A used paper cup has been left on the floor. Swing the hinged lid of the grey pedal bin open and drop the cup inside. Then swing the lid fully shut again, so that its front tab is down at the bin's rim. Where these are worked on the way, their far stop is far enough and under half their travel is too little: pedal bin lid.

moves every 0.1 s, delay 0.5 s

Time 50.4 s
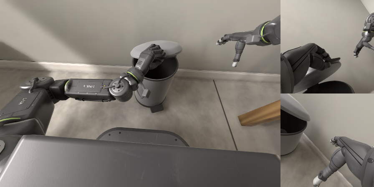C561 R589577339500600500489500599080t513475595i517604595m503604596r489604594l475600575e629548252 L524576329578536552494586449003t509465603i518451604m504447606r490429602l477428592e413587297

L500521493509500503500
L500520494509500502500
L500518495508500502500
L501516496507500502500
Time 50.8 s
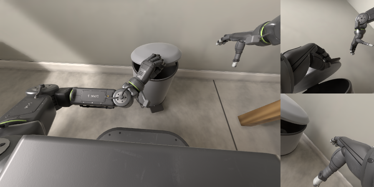C561 R589578339500600500489500599080t513475595i517604595m503604596r489604594l475600575e629548252 L524584326577532556491591460003t509465603i518451604m504447606r490429602l477428592e413592294

L500510497
L500505498
hold
hold
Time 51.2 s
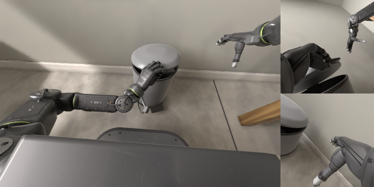C561 R589578339500600500489500599080t513475595i517604595m503604596r489604594l475600575e629548252 L525590324576528559489595470003t509465603i518451604m504447606r490429602l477428592e414595291

hold
L499502499502500500500
L499506498503500501500
L500509498505500501500
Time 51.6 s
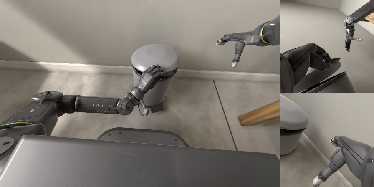C561 R589578339500600500489500599080t513475595i517604595m503604596r489604594l475600575e629548252 L525593323575527560487596473003t508465603i518451604m504447606r490429602l477428592e414596290

L500511498505500501500
L500513498506500501500e502501501
L500515498506500502500
L500515498506500502500
L500513498506500502500
L500512499505500502500
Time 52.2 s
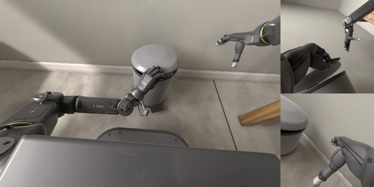C561 R589578339500600500489500599080t513475595i517604595m503604596r489604594l475600575e629548252 L525595323575525561487596477003t508465603i518451604m504448606r490429602l477428592e414597290

L499510499505500502500
hold
hold
hold
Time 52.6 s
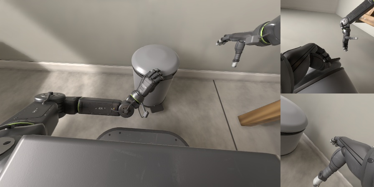C561 R589578339500600500489500599080t513475595i517604595m503604596r489604594l475600575e629548252 L525600323575522562485597483003t508465603i518451604m504448606r490429602l477428592e415598290

hold
L500501499
L500502499501500500500
hold
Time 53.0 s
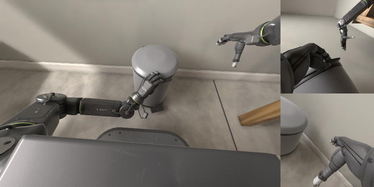C561 R589578339500600500489500599080t513475595i517604595m503604596r489604594l475600575e629548252 L525603323574521563483598488003t508465603i518451604m504448606r490429602l477428592e416598290

hold
hold
hold
L500501500t500496498i500503499m500502499
Lt500501500i500501500m500501500
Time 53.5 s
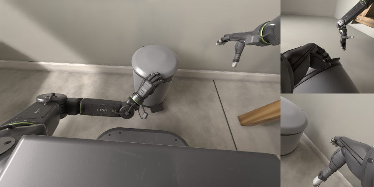C561 R589578339500600500489500599080t513475595i517604595m503604596r489604594l475600575e629548252 L525603323574520564483598489003t508464603i518450604m504447606r490429602l477428592e416599290

Li500499500m500499500r500499500l500499500
Lt500502500i500499500m500498500r500498500l501500500
Lt500502500i500498500m500497500r500497500l500497500
Lt500503500i500498500m500497500r500496500l500497499
Lt502513501i500490500m500493499r500492500l499492497
Lt503519501i500482500m500489499r500490500l500490496
Lt503523501i499480500m500487499r500485500l500490496
Lt503517501i499487500m500489500l500493497
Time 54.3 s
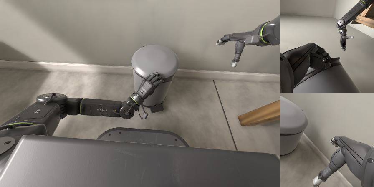C561 R589578339500600500489500599080t513475595i517604595m503604596r489604594l475600575e629548252 L525604323574520564483598489006t508466603i518448605m504445606r490428602l477427592e416599290

Lt502511500i499496500l500496498
Li500501500r500499500
Lr500502500l500499500
Lr500504500l500501501
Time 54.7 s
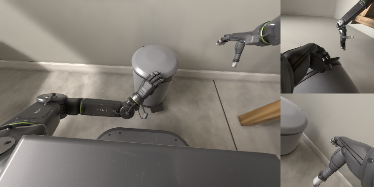C561 R589578339500600500489500599080t513475595i517604595m503604596r489604594l475600575e629548252 L525604323574520564483598489031t510479604i518435605m504437605r489419602l477418589e416599290

Lr500504500l500502501
Lr500505500l500503502
Lr500504500l500503502
Lr500505500l500502501
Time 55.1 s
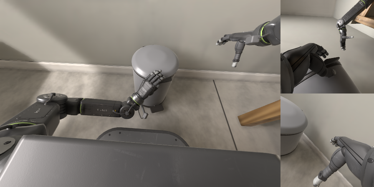C561 R589578339500600500489500599080t513475595i517604595m503604596r489604594l475600575e629548252 L525604323574520564483598489053t512493604i518428605m504428605r489411602l477413586e416599290

Lr500504500l500503501
Lr500505500l500503502
Lr500505500l500503502
Li500505500m499505500
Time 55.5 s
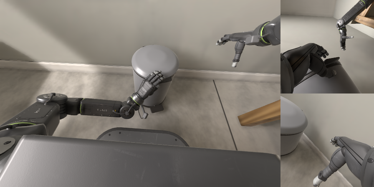C561 R589578339500600500489500599080t513475595i517604595m503604596r489604594l475600575e629548252 L525604323574520564483598489053t512493604i518428605m504428605r490416602l477416588e416599290

Li502503501m499503501
Li502503501m499503501
Li501503501m500503501
Lm500504501
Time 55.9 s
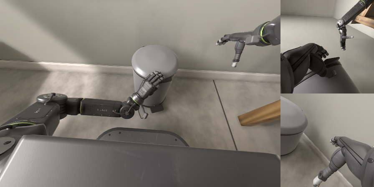C561 R589578339500600500489500599080t513475595i517604595m503604596r489604594l475600575e629548252 L525604323574520564483598489053t512493604i518428605m504428605r490422602l477420590e416599290

hold
Li500503500m500504500
Lm500505499
Li500503500m500505499
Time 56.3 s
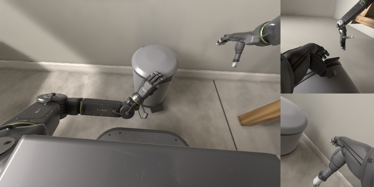C561 R589578339500600500489500599080t513475595i517604595m503604596r489604594l475600575e629548252 L525604323574520564483598489049t513493604i519432606m503432606r490424602l477423591e416599290

Li500503501m500505500
Lm500504500
Li500503500m500504500
Li499504500m500505499
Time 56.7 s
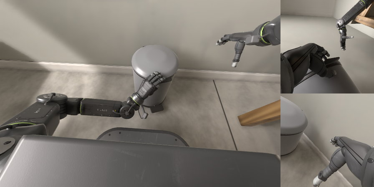C561 R589578339500600500489500599080t513475595i517604595m503604596r489604594l475600575e629548252 L525604323574520564483598489045t513494604i519435606m503437607r490424602l477423591e416599290

Li499504500m500505499
Li499503500m500505499
L497499498t500496500i499491498m501488499r500507500l499506501
L494498495t500502500i499485498m501479498r500502500l500502501
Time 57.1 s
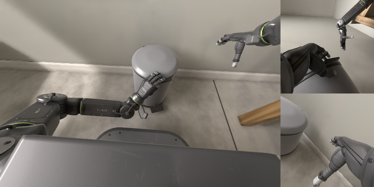C561 R589578339500600500489500599080t513475595i517604595m503604596r489604594l475600575e629548252 L525604323574520564483598489041t513494604i519438607m503442606r490424602l477422591e416599290

L490497491t500508500i500480498m501474498r500495500l500496498
L487496488499500499500t500514500i500480499m500478499r500488500l500488495
L485495487t500512500i500487500m500488500r500489500
L484494486r500493500
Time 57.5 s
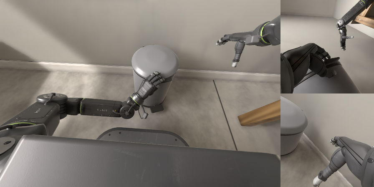C561 R589578339500600500489500599080t513475595i517604595m503604596r489604594l475600575e629548252 L525604323574520564483598489038t513493604i518441607m503444606r490425602l477424591e416599290

L482493486499500500500
L481492485
L480491485
L479491485
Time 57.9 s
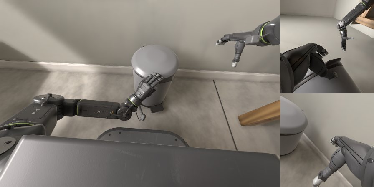C561 R589578339500600500489500599080t513475595i517604595m503604596r489604594l475600575e629548252 L522603319575520564484598488075t512504604i518416605m504416605r490417603l477419589e412598288

L479491485
L479491485
L480491486
L480491487500500499500
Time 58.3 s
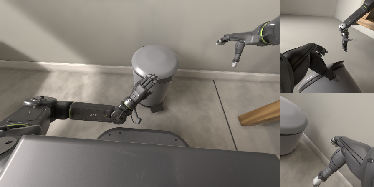C561 R589578339500600500489500599080t513475595i517604595m503604596r489604594l475600575e629548252 L516600315574521563483598487079t512507604i518415605m504415605r490414603l477417588e406596284

L480491488
L481491488
L482492489
L484493491
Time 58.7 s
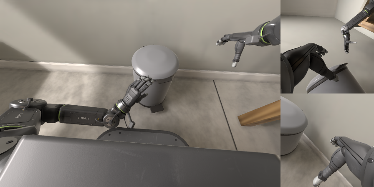C561 R589578339500600500489500599080t513475595i517604595m503604596r489604594l475600575e630548252 L509598310574521563483598487079t512507604i518415605m504415605r490414603l477417588e400593280

L488494493e490489495
hold
hold
hold
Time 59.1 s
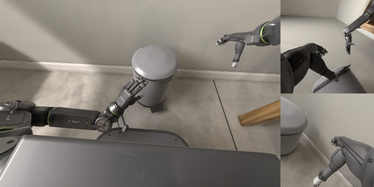C561 R589578339500600500489500599080t513475595i517604595m503604596r489604594l475600575e630548252 L503595306574521563484598486079t512507604i518415605m504415605r490414603l477417588e394589277

hold
hold
hold
hold
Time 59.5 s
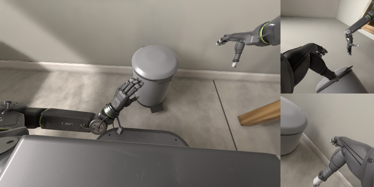C561 R589578339500600500489500599080t513475595i517604595m503604596r489604594l475600575e630548252 L500594305575521563484598487079t512507604i518415605m504415605r490414603l477417588e392587275

hold
hold
hold
hold
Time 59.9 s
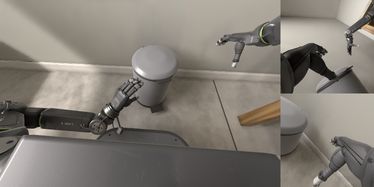C561 R589578339500600500489500599080t513475595i517604595m503604596r489604594l475600575e630548252 L500594305575521563484598487079t512507604i518415605m504415605r490414603l477417588e392587275

hold
hold
hold
hold
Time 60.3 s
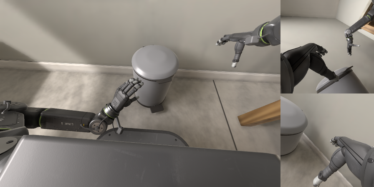C561 R589578339500600500489500599080t513475595i517604595m503604596r489604594l475600575e630548252 L500594305575521563484598487079t512507604i518415605m504415605r490414603l477417588e392587275

done
